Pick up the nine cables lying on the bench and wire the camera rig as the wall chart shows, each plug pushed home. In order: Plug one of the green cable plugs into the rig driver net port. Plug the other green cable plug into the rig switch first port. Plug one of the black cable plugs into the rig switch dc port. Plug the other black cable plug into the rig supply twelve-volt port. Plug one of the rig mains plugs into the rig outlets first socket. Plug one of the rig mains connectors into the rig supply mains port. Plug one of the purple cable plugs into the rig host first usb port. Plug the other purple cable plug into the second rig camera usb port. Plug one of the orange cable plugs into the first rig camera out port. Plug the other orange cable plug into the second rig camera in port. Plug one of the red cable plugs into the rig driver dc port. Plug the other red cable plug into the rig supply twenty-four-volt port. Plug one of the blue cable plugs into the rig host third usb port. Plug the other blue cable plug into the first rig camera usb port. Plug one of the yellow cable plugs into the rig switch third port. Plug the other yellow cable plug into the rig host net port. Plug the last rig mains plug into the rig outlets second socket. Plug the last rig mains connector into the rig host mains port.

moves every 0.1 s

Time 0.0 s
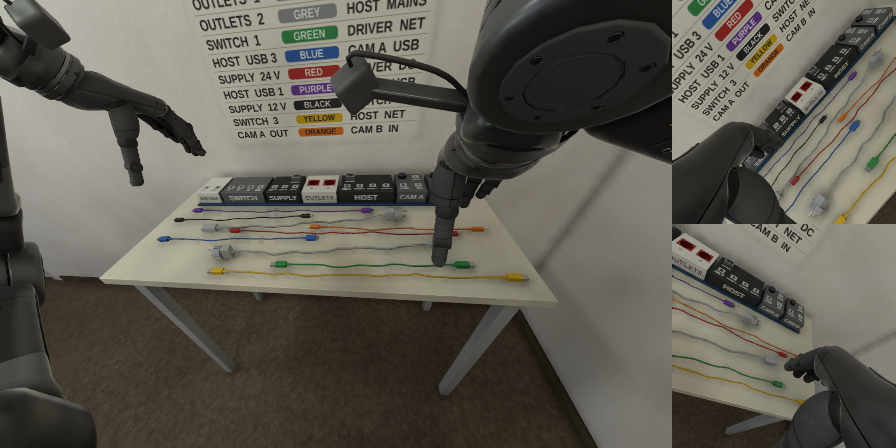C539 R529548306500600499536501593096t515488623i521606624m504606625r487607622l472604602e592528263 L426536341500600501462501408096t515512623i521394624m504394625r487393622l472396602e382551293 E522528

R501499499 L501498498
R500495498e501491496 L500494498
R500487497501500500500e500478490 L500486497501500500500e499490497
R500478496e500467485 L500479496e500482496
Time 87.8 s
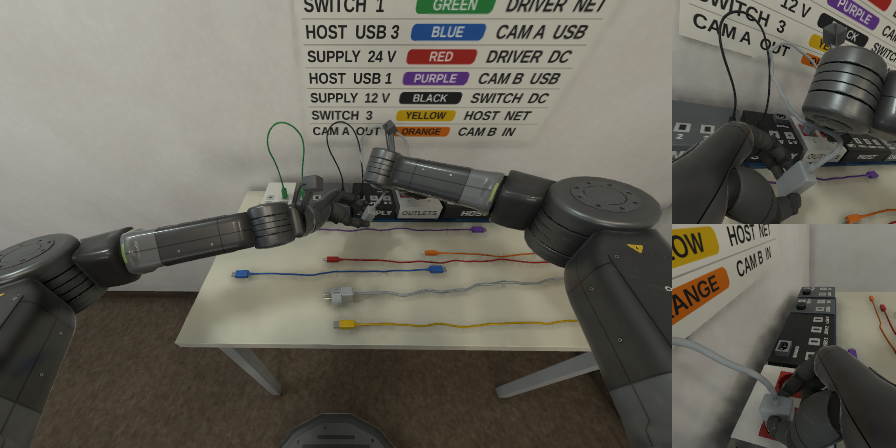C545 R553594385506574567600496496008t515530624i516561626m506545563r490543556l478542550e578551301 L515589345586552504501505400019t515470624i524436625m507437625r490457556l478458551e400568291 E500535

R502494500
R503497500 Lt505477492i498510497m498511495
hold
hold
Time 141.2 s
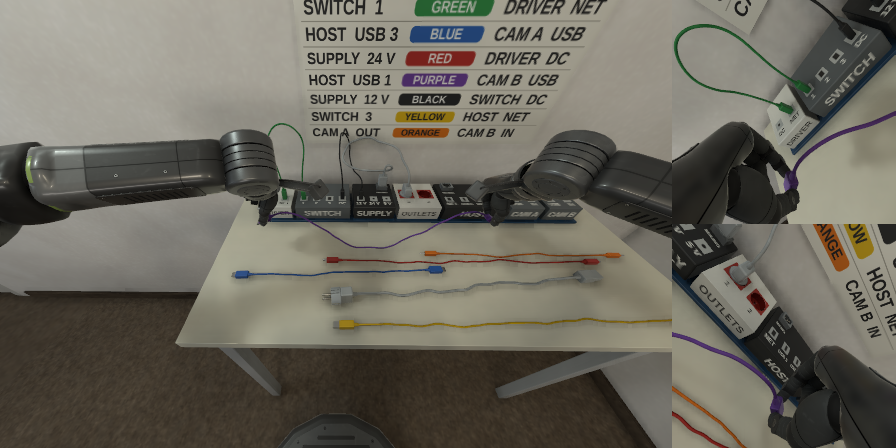C544 R587586343526596500498501600004t515534624i515561626m506544565r490542558l479541553e626544260 L459586343473596501500500400004t515466624i516438625m506456566r490458558l479459552e399535290 E500535

R488473481500500520500t501511497i501489497m500501498l500501499 L509472480500500480500t501495499i501505499e477497483
R490479484500500516500t502512496i502488496r500501498 L507478484500500484500t500496499i500504499e485496487
R493485489500500512500t502511497i502490497l500501499 L505487489500500489500
R496492494t501507498i501494498 L503493495499500494500m500501501
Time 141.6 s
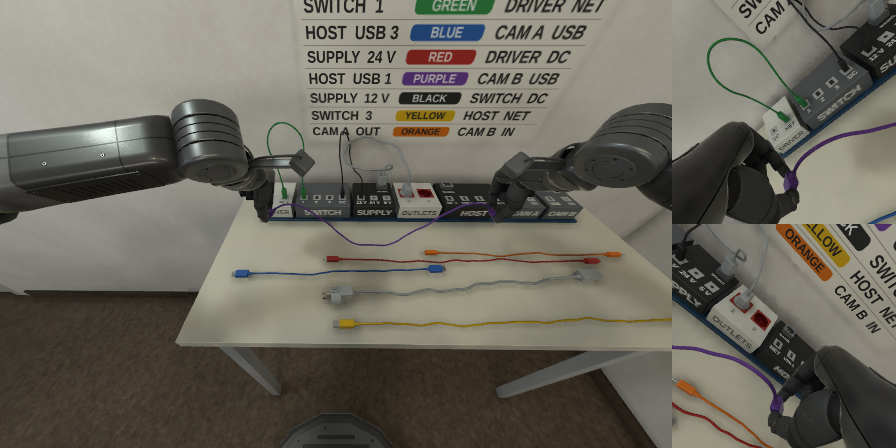C544 R583578338506600500498500600004t515534624i516561626m506545564r490543556l478542552e630544253 L463578337493600501500501400005t514466624i515438625m507455565r490458558l479459552e392533284 E500535

R498496498m500499501r500499501 L501497498t501496499r500500501l500500501
Rl501499501
Ri501493498m500499502
hold
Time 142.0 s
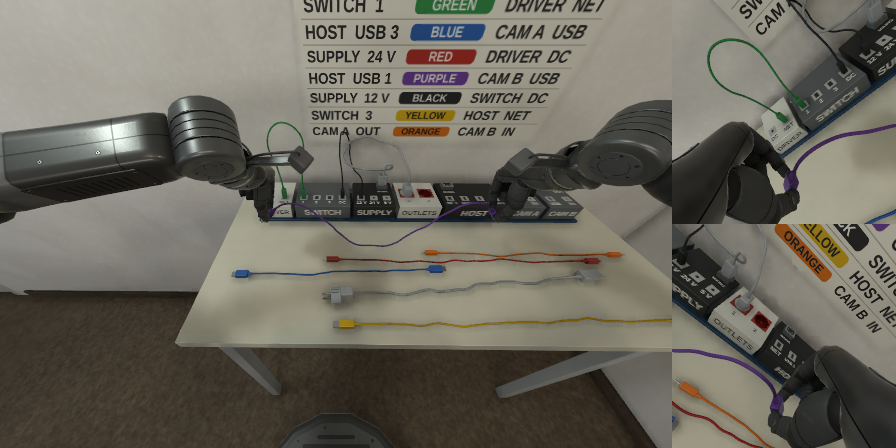C545 R582578338506600500498500600003t515534624i515562626m507544565r490542558l479541552e630544252 L463578337494600500500500400005t515466624i515438625m507456565r490458559l478459553e392533284 E500535

hold
hold
hold
hold
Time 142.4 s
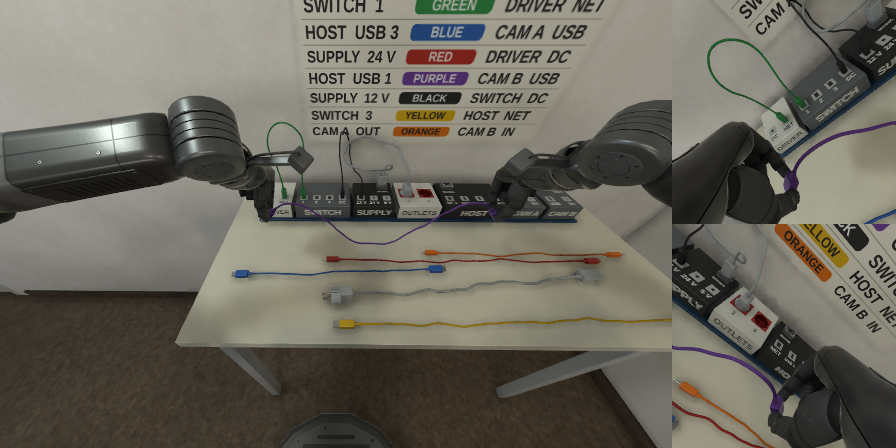C545 R582578338506600500498500600003t515534624i516562626m507544566r490542558l479541552e630544253 L463578337493600500500500400005t515466624i515438625m507456565r490458559l478459553e392533284 E500535

hold
hold
hold
hold
hold
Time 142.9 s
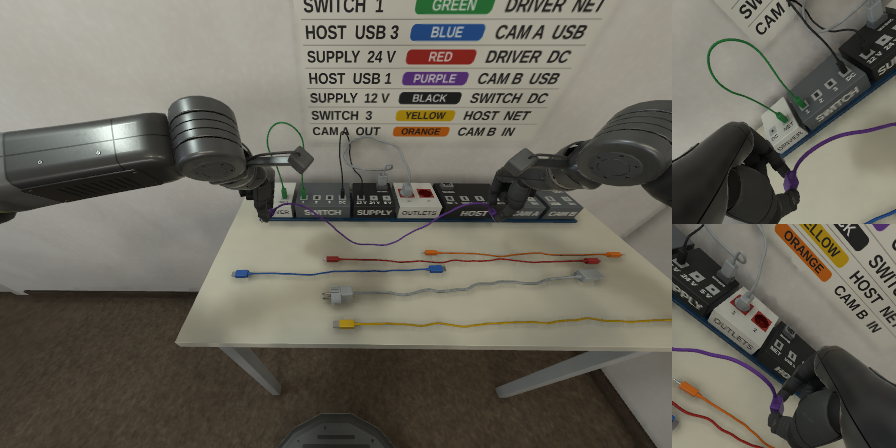C545 R582578338506600500498500600003t515534624i516562626m507544566r490542558l479541552e630544253 L463578337493600500500500400005t515466624i515438625m507456565r490458559l478459553e392533284 E500535

hold
B500495500
B500487500
B500476499
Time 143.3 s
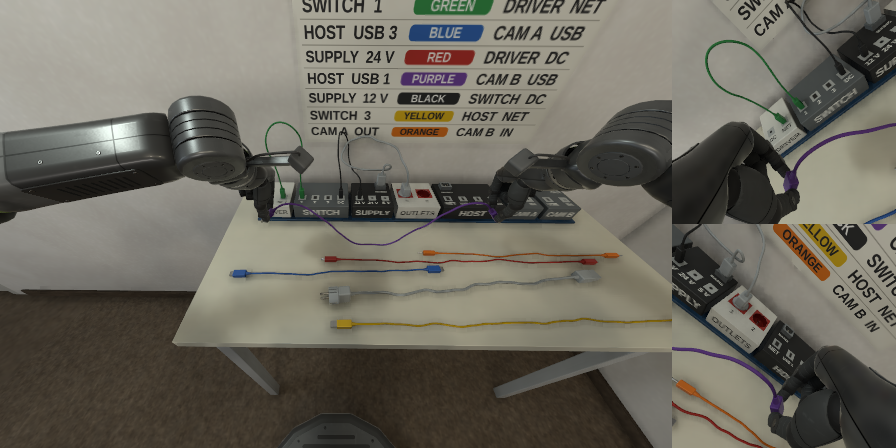C545 R583577338507600500499500600003t515534624i516562626m507544566r490542558l479541552e630544253 L464579337494600500500500400005t515466624i515438625m507456565r490458559l478459553e392533284 E500535

B500466499
B500457498
B500450498
B500444498
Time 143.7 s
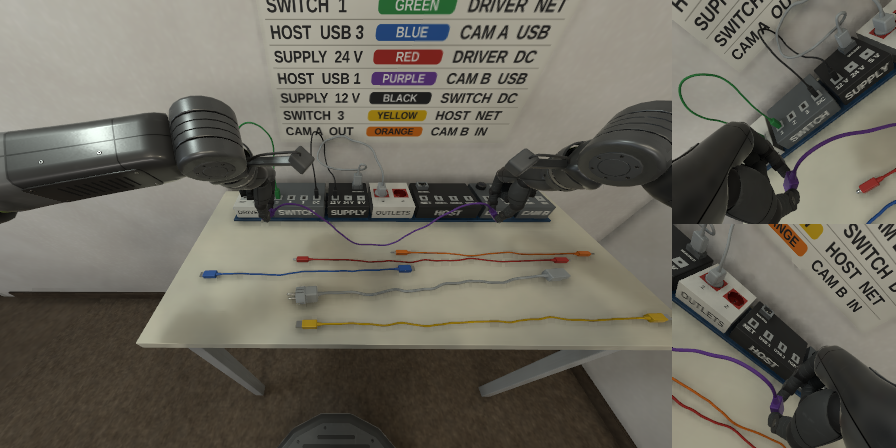C545 R583578338506600500499500600003t515534624i516562626m507544566r490542558l479541552e627544252 L464578337494600500500500400005t515466624i515438625m507456565r490458559l478459553e389533284 E500535

B500438498
B500434498
B500433497
B500432498
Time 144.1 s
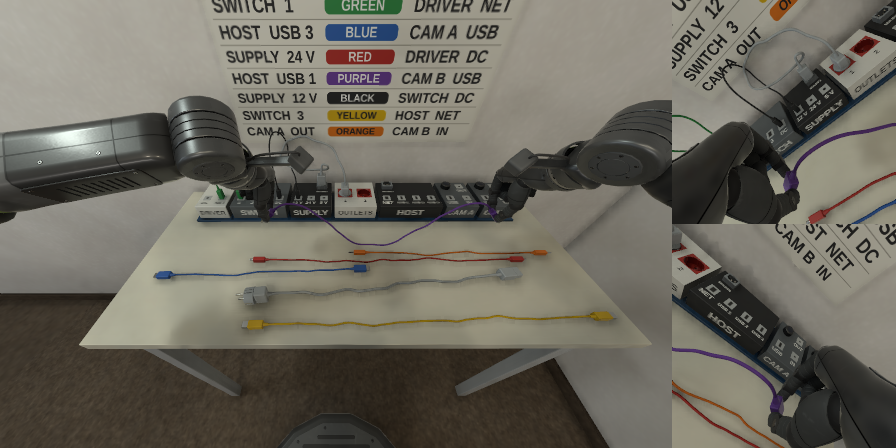C545 R582578338506600500498500600003t515534624i516562626m507544566r490542558l479541552e626544253 L463578337493600500500500400005t515466624i515438625m507456565r490458559l478459553e388533284 E500535

B500433498
B500435498
B499440497
B499445498
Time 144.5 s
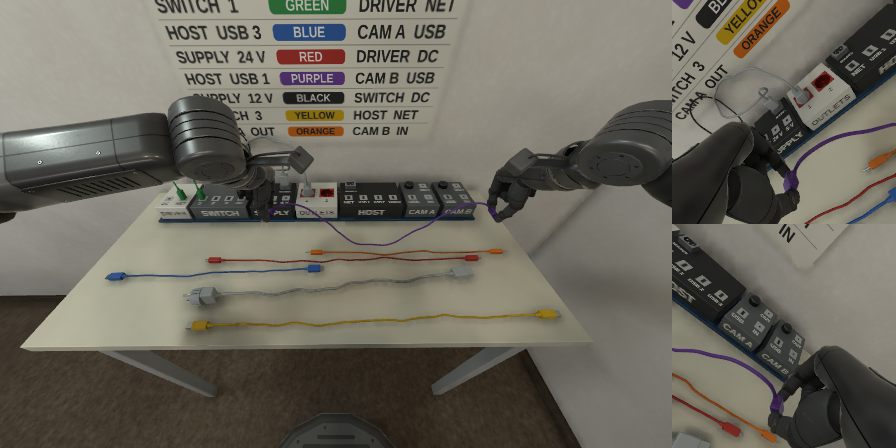C545 R582578338506600500499500600003t515534624i516562626m507544566r490542558l479541552e626544253 L463578337493600500500500400005t515466624i515438625m507456565r490458559l478459553e388533284 E500535

R497498498500500500500 B500452498
B500460499
R498498500 L498500500500500499500 B500469499
B500479499
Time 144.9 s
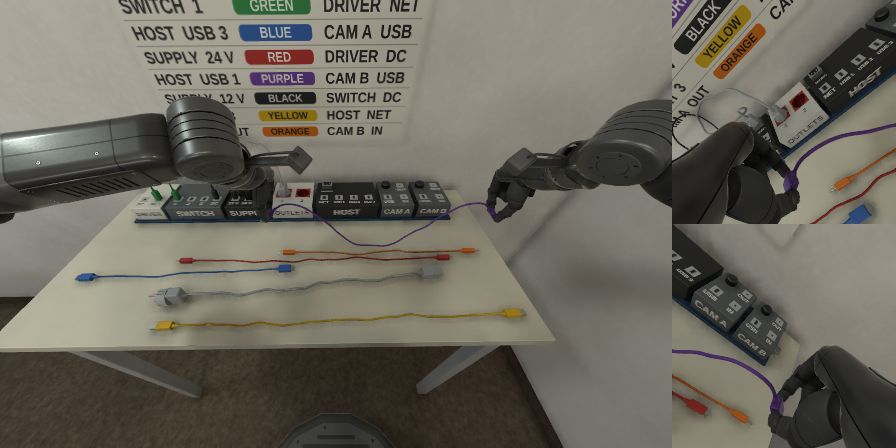C545 R582578338506600500499500600003t515534624i516562626m507544566r490542558l479541552e628544253 L463578337494600500500500400005t515466624i515438625m507456565r490458559l478459553e389534283 E500535

B500489499
hold
hold
hold
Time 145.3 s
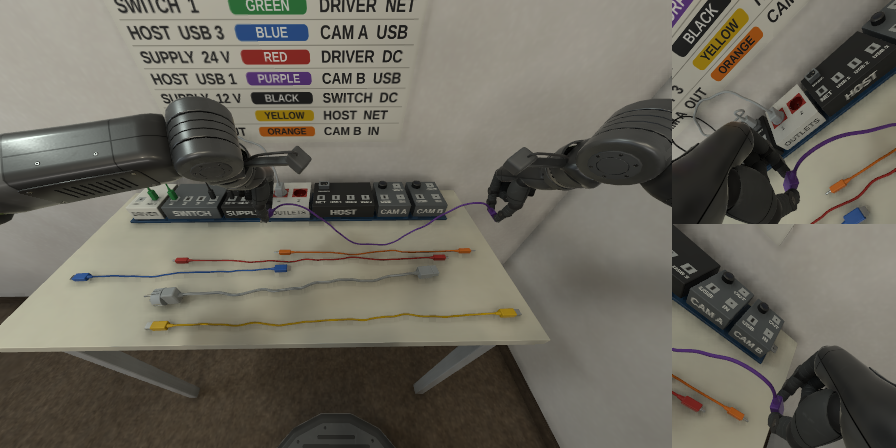C544 R582577338506600500498500600003t515534624i516562626m507544566r490542558l479541552e630544253 L463579337494600500500500400005t515466624i515438625m507456565r490458559l478459553e391534284 E500535

hold
hold
hold
Rt500506498r500500501l500500501
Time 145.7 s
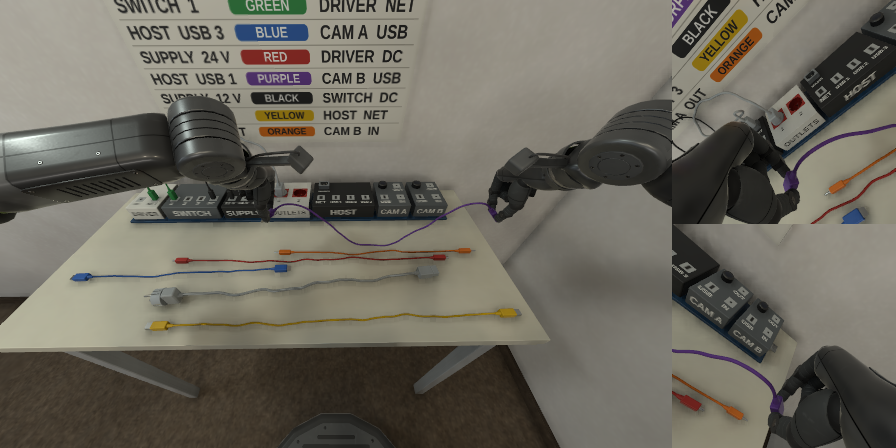C545 R582578338506600500498500600003t515534624i516562626m507544566r490542558l479541552e630544253 L463578337494600500500500400005t515466624i515438625m507456565r490458559l478459553e391534284 E500535

hold
hold
hold
hold
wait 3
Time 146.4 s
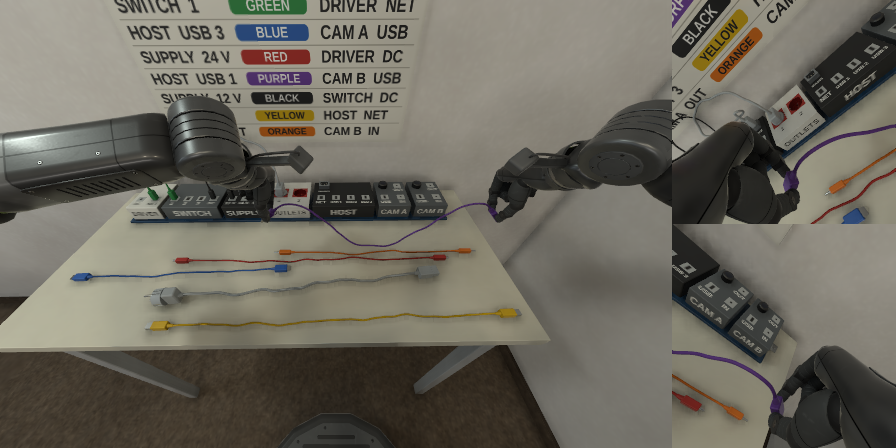C545 R582578338506600500499500600004t515534624i516562626m507544566r490542559l479541553e630544253 L463578337494600500500500400005t515466624i515438625m507456565r490458559l478459553e392534284 E500535

R497499502500500503500 L503499502500500497500
R494500506500500506500 L508500506500500493500
R491500512500500511500 L515501512501500488500
R488500515501499515500 L520502515501499484500
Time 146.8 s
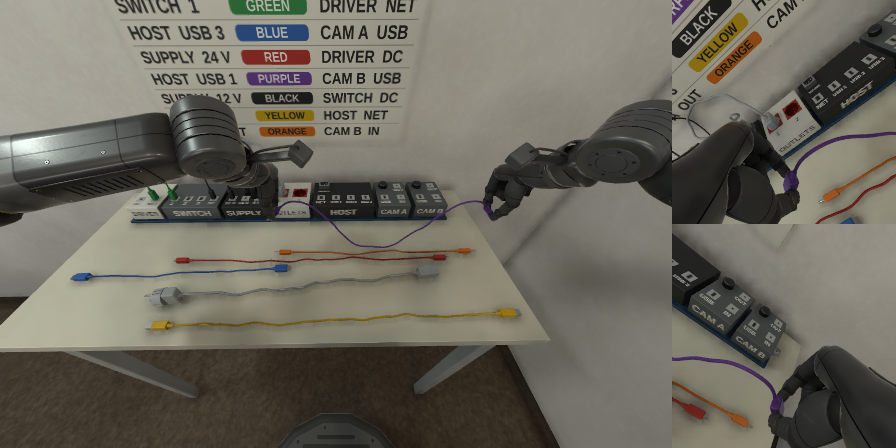C544 R580578340498600499498501600004t515534624i516562626m507544566r490542559l479541553e630544254 L467579340502600500500500400005t515466624i515438625m507456565r490458559l478459553e392535285 E500535

R486500518501499518500 L524501517501499481500
R485501518501499519500 L527500516501499480500
R486500519500499520500 L527500517502499479500
R487500519500499520500 L527501519502499479500t499494499i501506499
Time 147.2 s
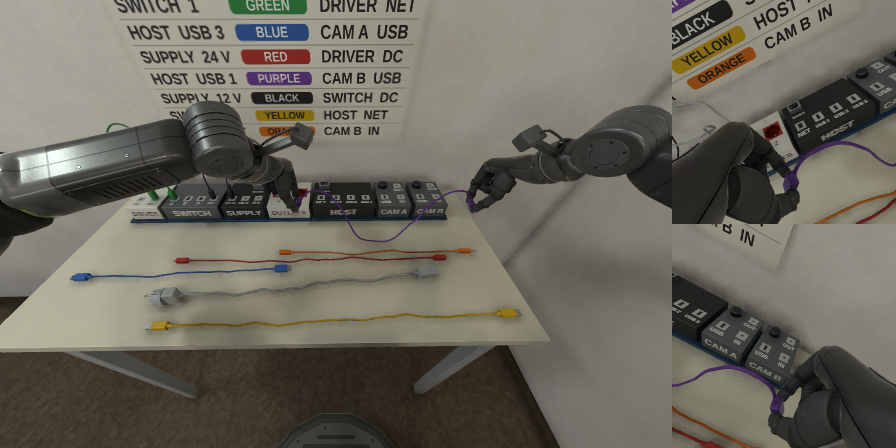C545 R574579347474597499497500600004t515534624i516562626m507544566r490542559l479541553e629546256 L478579347527596501501501400005t515466624i515438625m507456565r490458559l478459553e393541287 E500535

R487500520501500520500 L526502520501499479500t499495499i501505499e504517506
R487501519501500519500 L526502520501500480500t500494498i501507498r499500499l500500499
R486502519501500519500 L525503519501500480500t501493498i501508498m500499499r499500498
R485502519501499518500 L525504519502499480500t501491497i501509497m500499498l500499498
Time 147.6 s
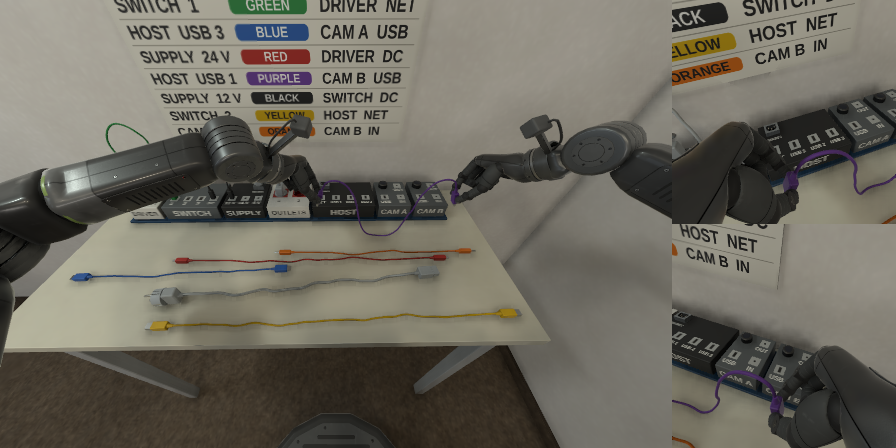C545 R569579355450586500497499600004t515534624i516562626m507544566r490542559l479541553e627550260 L490580355552586502502501400004t514466624i516438625m507456565r490458558l478459553e396548290 E500535

R486503522501499516500 L521503522502499482500t502490497i502510497r500499498
R489502527501500513500e489507519 L517504526501499485500t502489496i502511496
R494503534500500509500e483505528 L509506533501499491500m500500499
R498504540e477504534 L504508538501500495500t502489497
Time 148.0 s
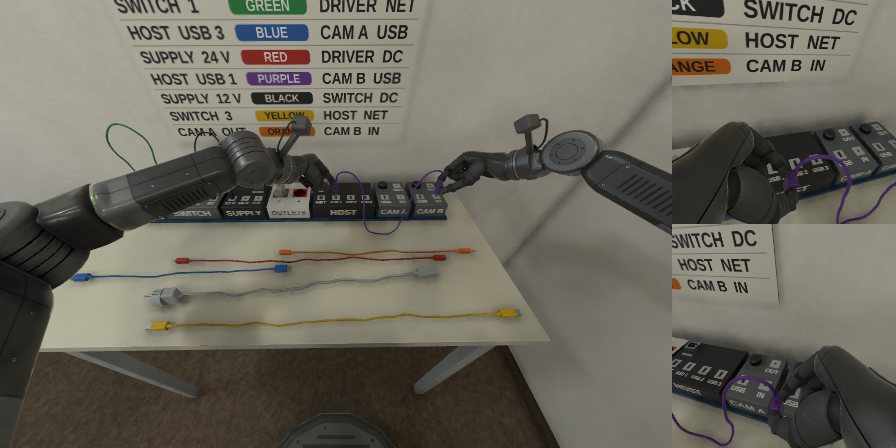C545 R564580366435576500496497600004t515534624i516562626m507544566r490542559l479541553e623553267 L498581365568574504503502400004t514466623i516439625m507455563r490457556l478458551e400556293 E500535

R500507541500500501500e474506535 L500508540
R499507537t501508498i501492498 L499508537
R498510526t501509498i501490498m500501499r500500499l500500499 L499511527500499500500
R498513515t501511497i501489497m500501498r499501498l500501498 L499513516
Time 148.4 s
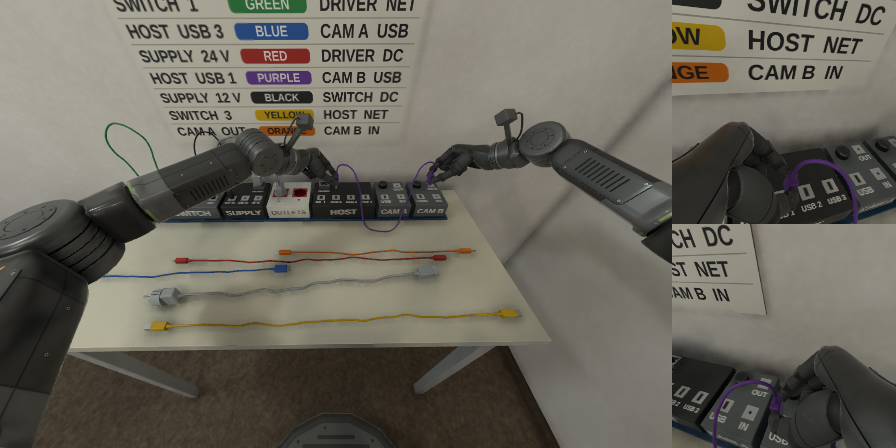C545 R564584380434575499496498600003t515534624i515562626m507544565r490542559l478541553e614555278 L498585379569572504503502400004t514466624i516439625m507455563r490457556l478458551e408558297 E500535

R499516506t502512497i502488496 L499516506i501509497
R499515501t501508498i501492497 L498515501t502493498i500506499e503506501
R498513499t501506498i501494498 L499512499t502496499i500504499m500500501
R498509499m500500501r500499501l501499501 L499508499m500500502r500501501l501501501
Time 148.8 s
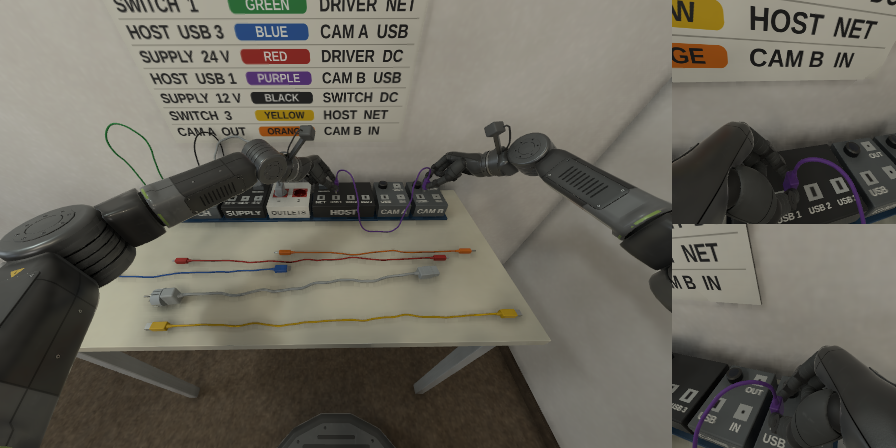C545 R564590382434575499496497600004t515534624i515562626m507545564r489543557l478542551e612558280 L498592381569573504503502400004t515466624i515438625m507455563r490457556l478458551e410561297 E500535

Rm500499502 Lr500501502
Lm500500502l501501502
L499499498
hold
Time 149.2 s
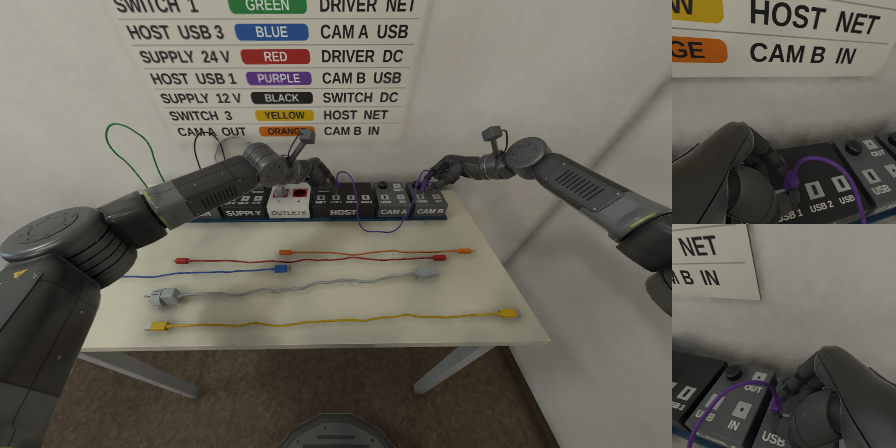C545 R564592382434575499496497600004t515534624i515562626m507544565r490542558l479541552e612559280 L498593381569573504504502400005t515466624i515438625m507455565r490458558l479459553e410561297 E500535

hold
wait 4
R498498498
hold
hold
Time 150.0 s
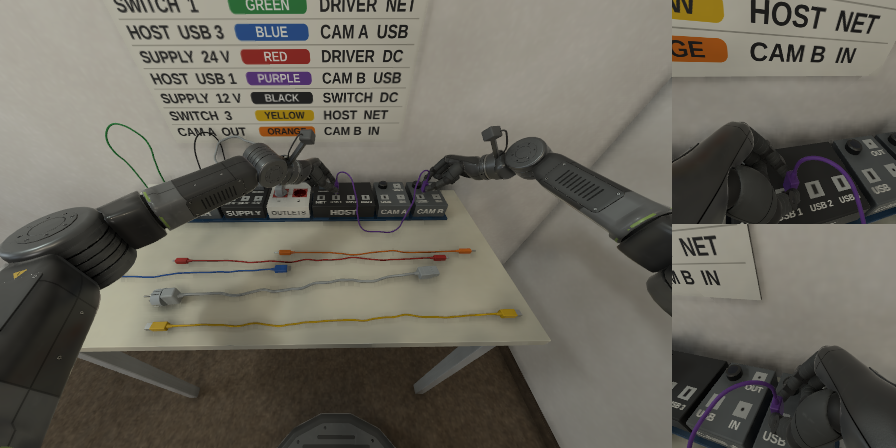C545 R564592382434575500496497600004t515534624i515562626m507544565r490542558l479541552e612559280 L498593381569573504504502400005t515466624i515438625m507455565r490458558l479459553e410561297 E500535

hold
R499499499500501500500 L499500500500501500500
R498500500499503500500 L498501501500502499500
R497501500499505500500 L498503501500502498500
R496502500499505500500 L498504501501502498500
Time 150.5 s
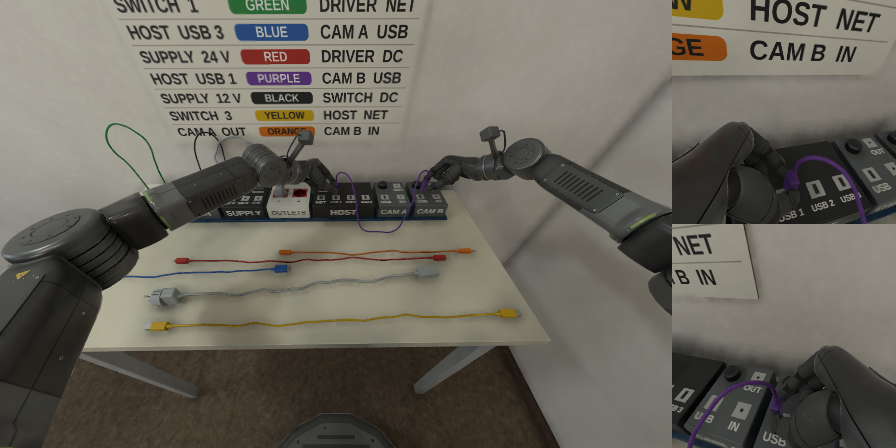C545 R563592382434575501500498600004t515534624i515562626m507544565r490542558l479541552e612558280 L498594382569572503502502400005t515466624i515438625m507455565r490458558l479459553e410562297 E500535

R497502500499504500500 L498504501501502498500
R498502499499503500500 L498505500
R499501499 L499505499
R499501499 L499504499
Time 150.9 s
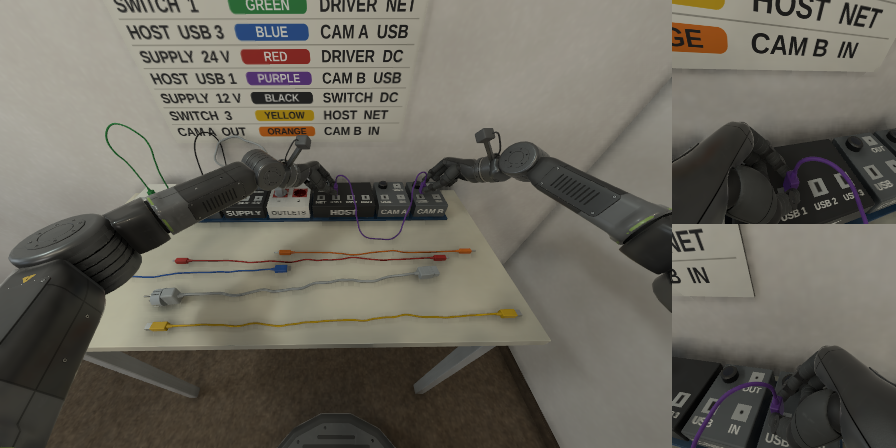C545 R563593383434575503504499600004t515534624i515562626m507544565r490542558l479541552e613558279 L497596382571571502500503400005t515466624i515438625m507455565r490458558l479459553e410564297 E500535

R499501499 L499502499t500495499
L499502498
hold
Li501506499
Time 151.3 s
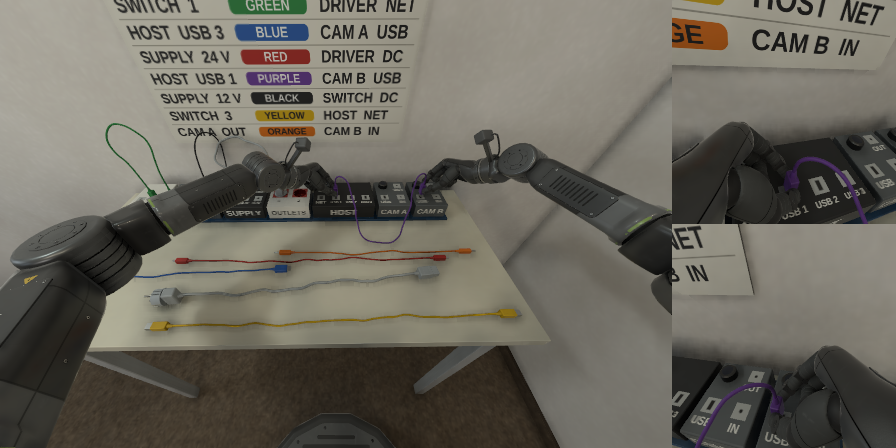C545 R563594383434575503504499600004t515534624i515562626m507544565r490542558l479541552e613558280 L497597382571571502500503400005t515466624i515438625m507455565r490458558l479459553e410565297 E500535

Lt499493498i501507498
Lt499492498i501508498m500500499r500500499l500499499
Lt499491497i501509497m500500498r500499498
Lt500489497i501510497l500499498
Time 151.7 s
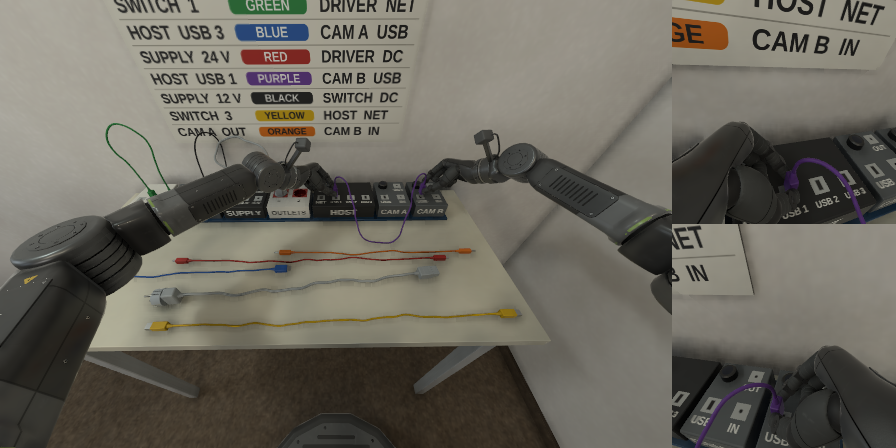C545 R563594383434575503504499600004t515534624i515562626m507544565r490542558l479541552e613558280 L497597382571571502500503400004t515466624i515439625m507455564r490457557l478458552e410565297 E500535

Lt501488496i502511496
R499499499500499500500 Lr500500499
R500499499500498499500
R500500500500498499500
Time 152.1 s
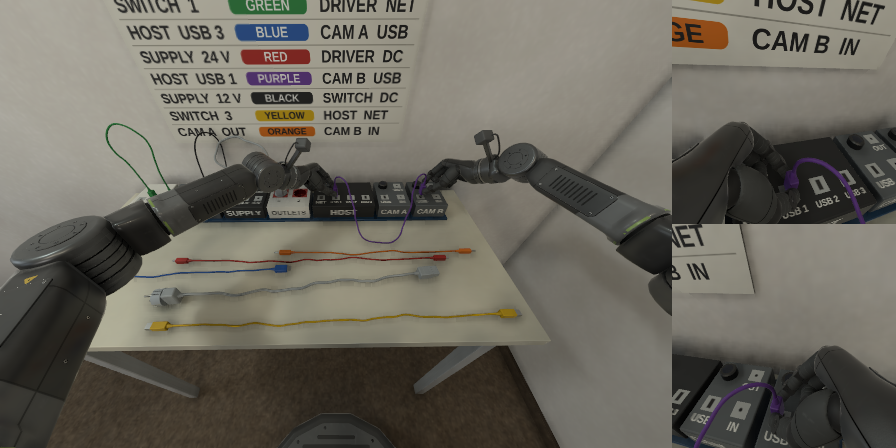C545 R563594383435576502502500600004t515534624i515562626m507544565r490542558l479541552e612559280 L497597382571571502500503400004t515466624i516439625m507455563r490457556l478458551e410565297 E500535

R500501500
R499503499501499500500
R500503499
R500503499
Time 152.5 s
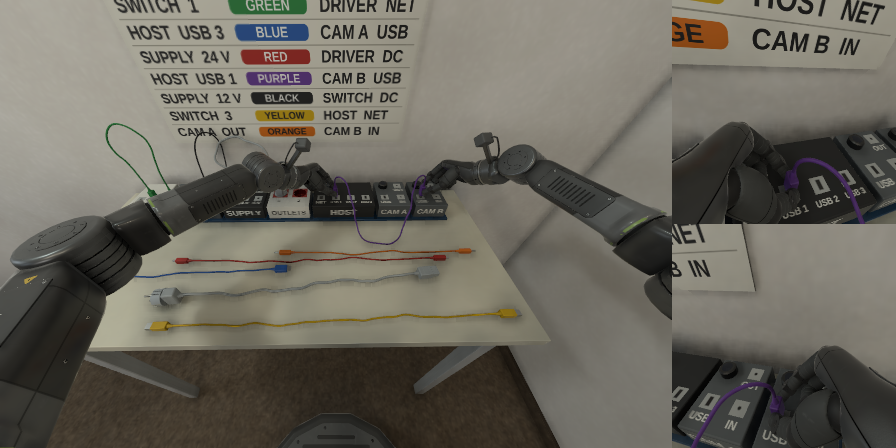C545 R563596383434575502501499600004t515534624i515562626m507544565r490542558l479541552e612560280 L497597382571571502500503400004t515466624i516439625m507455563r490457556l478458551e410565297 E500535

R500503499
R499503499
Rt501508498i501492498l500500501
Rt501509498i501490498m500501499l500501500
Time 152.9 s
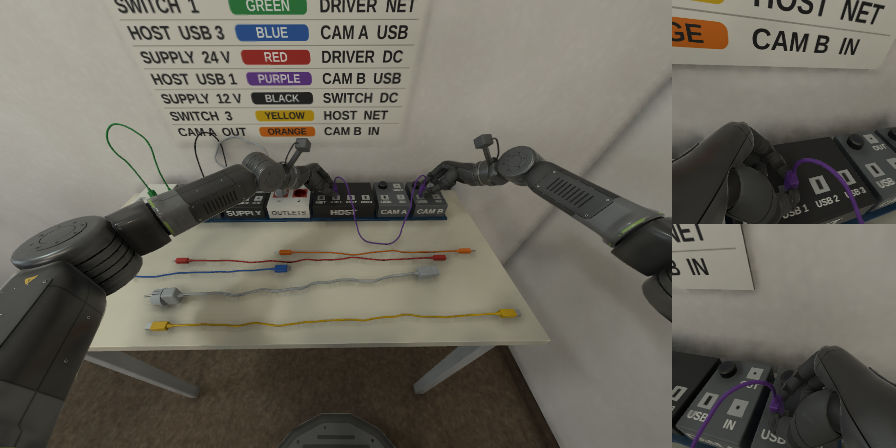C545 R563596383434575502501498600003t516534624i516562626m507544565r490542558l478541553e612560280 L497597382571571502500503400004t515466624i516439625m507455563r490457556l478458551e410565297 E500535

Rt501510497i502489497r500501499l500501499
Rt501511497i502488496m500501498r500501498
Rt500513496i502486495
Rl500500499
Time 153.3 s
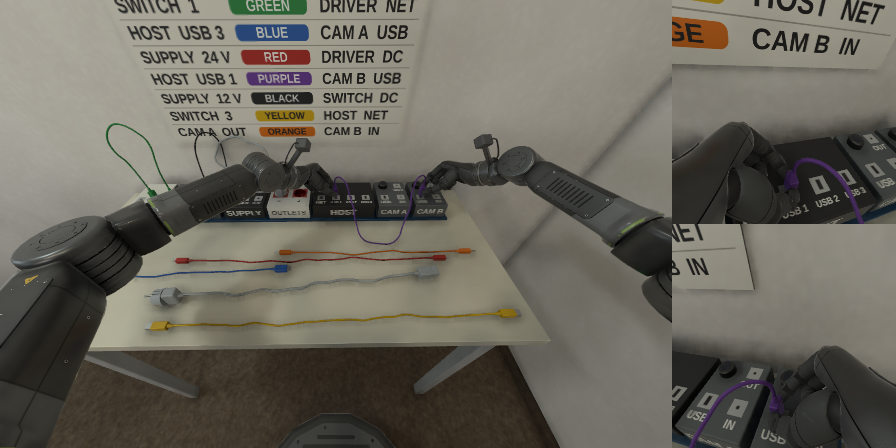C545 R563596383434575502501498600003t516534624i516561626m507545564r490543556l478542551e612560280 L497597382571571502500503400004t515466624i516439625m507455563r490457556l478458551e410565297 E500535

Rt500516495i502484495 Lt501486495i502514496
R498503498t502524491i505476491 L500502499t502478491i504521492
R498505498t502525490i505475490 L501504499500500501500t502477491i504523491
R499508498500500500500t502525490i505474489 L501506500
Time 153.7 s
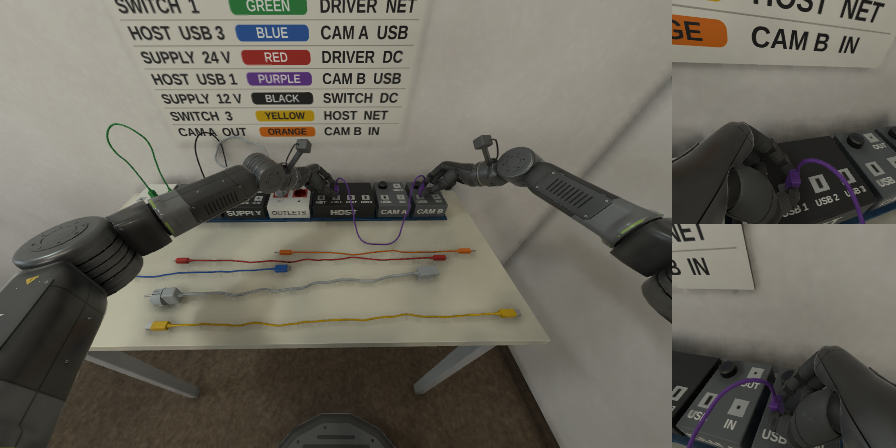C544 R563596383434575502501498600002t516535624i515561626m507545563r490543556l478542551e612560281 L497598382570571502500503400002t516465624i523440625m507455563r490457556l478458551e410565298 E500535

R499510498 L501509500499500502500t501477491
R499513498500500501500 L501511501
R499515499 L501513501499500502500
R499516499 L500514501t501476490m500499499
